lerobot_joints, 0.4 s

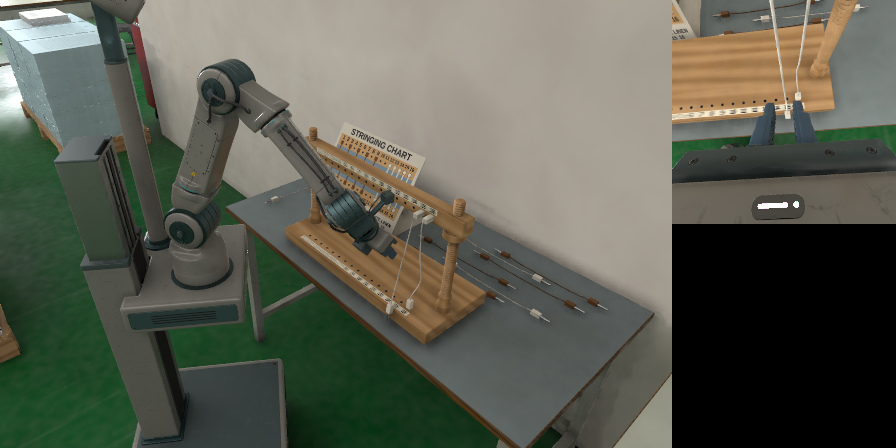R joints 21 16 -10 120 61 42 72, 535 -132 260, 52 33 -79, 52 -85 -1, 20. Torso joints 475. Base. Camera 284 -1073 977, 11 83 -55, 99 -13 0
{"j1.pos": 21.0, "j2.pos": 16.4, "j3.pos": -10.2, "j4.pos": 119.6, "j5.pos": 61.0, "j6.pos": 42.5, "j7.pos": 71.8, "grip.pos": 18, "t1.pos": 475.4, "forward.pos": 0.0, "left.pos": 0.0, "turn_left.pos": 0.0}

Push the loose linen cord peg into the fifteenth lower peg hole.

{"j1.pos": 29.9, "j2.pos": 24.6, "j3.pos": -6.3, "j4.pos": 126.1, "j5.pos": 83.0, "j6.pos": 45.2, "j7.pos": 42.1, "grip.pos": 18, "t1.pos": 475.4, "forward.pos": -0.1, "left.pos": 0.0, "turn_left.pos": 0.0}
